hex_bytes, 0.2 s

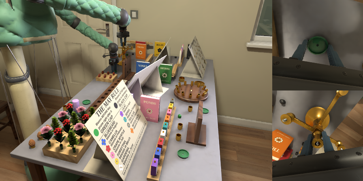R -120 557 1982, 0 100 0, -88 0 -47, 25. L -196 735 1770, 0 100 0, 29 0 96, 54. Base. Camera 750, 0 47 88, 100 0 0

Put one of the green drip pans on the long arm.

80280384F800800800DB7800800800800800800977800800800
